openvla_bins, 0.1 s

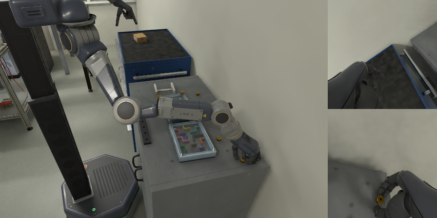R 297 187 793, 0 80 60, 96 16 -21, 25, tips 16 28 124, 24 67 125, 6 69 125, -10 40 65, -22 39 59. L -221 -511 1251, 0 80 60, -94 20 -27, 71, tips 15 12 123, 15 -104 124, 6 -44 74, -10 -41 66, -21 -39 60. Base. Camera 643, 0 -80 -60

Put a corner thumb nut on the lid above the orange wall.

128 128 128 128 128 128 73 128 128 128 128 128 128 128 128 128 128 128 128 128 128 128 128 128 128 128 128 128 189 128 128 128 128 128 128 128 128 128 128 128 128 128 128 128 128 128 128
